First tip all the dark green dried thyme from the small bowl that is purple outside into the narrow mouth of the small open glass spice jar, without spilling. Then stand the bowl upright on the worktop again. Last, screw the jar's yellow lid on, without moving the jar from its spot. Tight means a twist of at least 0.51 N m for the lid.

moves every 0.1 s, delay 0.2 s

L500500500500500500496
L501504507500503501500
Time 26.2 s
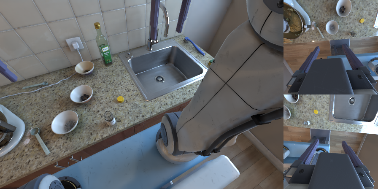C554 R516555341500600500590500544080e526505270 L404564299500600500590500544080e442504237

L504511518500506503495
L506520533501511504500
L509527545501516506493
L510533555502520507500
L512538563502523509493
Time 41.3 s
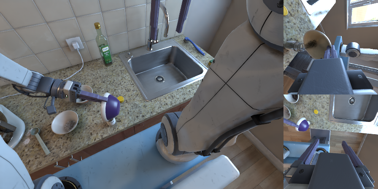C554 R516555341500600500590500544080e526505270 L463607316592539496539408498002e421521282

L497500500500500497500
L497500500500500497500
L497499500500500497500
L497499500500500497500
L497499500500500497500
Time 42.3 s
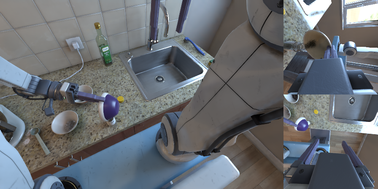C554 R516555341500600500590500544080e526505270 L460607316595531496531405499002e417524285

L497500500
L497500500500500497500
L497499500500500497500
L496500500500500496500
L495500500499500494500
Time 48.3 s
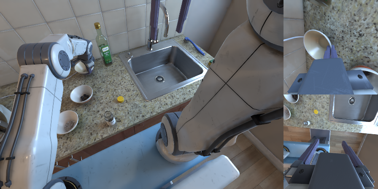C554 R516555341500600500590500544080e526505270 L411648399472592528567540437002e435558314

L499504502500500501522
hold
hold
hold
hold
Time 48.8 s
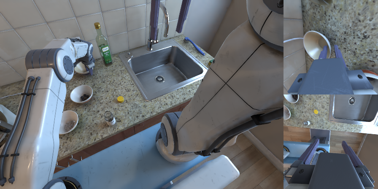C554 R516555341500600500590500544080e526505270 L410651401472592528567540437024e434563316

hold
hold
hold
hold
hold
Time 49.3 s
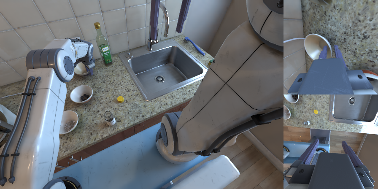C554 R516555341500600500590500544080e526505270 L410652401471592528566540437024e434563316

hold
hold
hold
hold
hold
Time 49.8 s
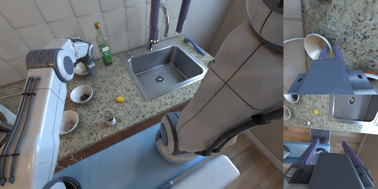C554 R516555341500600500590500544080e526505270 L410652401471592528566540437024e434563316

hold
hold
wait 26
R494508501500491500500 L504490495
R488517502500481500497 L508480488
R480528504500470500500 L513472479497495498500
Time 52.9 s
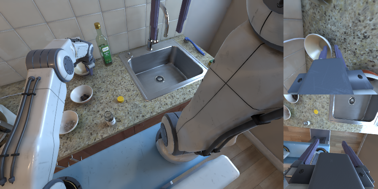C554 R516555341500600500590500544080e526505270 L410651401471592528567540437024e434563316

R475536505500462500496 L516471470492489496504
R471543506500455500500 L520472460485479493500
R468548507500449500497 L523473451479472490509
R466551507500446501500 L526474444475466488500
R465553507500445501500 L528476441473463487509
